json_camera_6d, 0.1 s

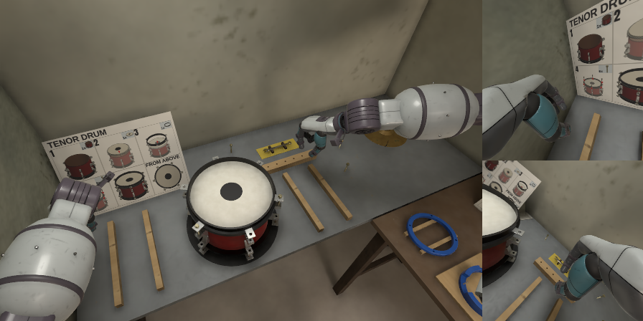R 232 -42 947, -4 62 78, -63 -62 46, 11, tips 22 36 153, 23 81 155, 9 54 92. L -474 192 812, 0 66 75, 95 23 -21, 32, tips 22 -32 153, 30 -84 155, 6 -84 154. Base. Camera 877, 0 -66 -75
{"right": {"position": [0.232, -0.042, 0.947], "rotation": [-0.774, 0.476, -0.417, -0.632, -0.621, 0.464], "gripper": 0.011, "thumb": [0.022, 0.036, 0.153], "index": [0.023, 0.081, 0.155], "middle": [0.009, 0.054, 0.092]}, "left": {"position": [-0.474, 0.192, 0.812], "rotation": [0.309, -0.712, 0.631, 0.951, 0.230, -0.206], "gripper": 0.032, "thumb": [0.022, -0.032, 0.153], "index": [0.030, -0.084, 0.155], "middle": [0.006, -0.084, 0.154]}, "base": [0.000, 0.000, 0.000]}

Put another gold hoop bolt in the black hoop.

{"right": {"position": [0.258, -0.072, 0.990], "rotation": [-0.685, 0.544, -0.485, -0.727, -0.561, 0.396], "gripper": 0.012, "thumb": [0.021, 0.036, 0.153], "index": [0.023, 0.080, 0.155], "middle": [0.009, 0.055, 0.092]}, "left": {"position": [-0.474, 0.192, 0.812], "rotation": [0.309, -0.712, 0.631, 0.951, 0.229, -0.206], "gripper": 0.031, "thumb": [0.022, -0.032, 0.153], "index": [0.030, -0.085, 0.155], "middle": [0.006, -0.084, 0.154]}, "base": [0.000, 0.000, 0.000]}
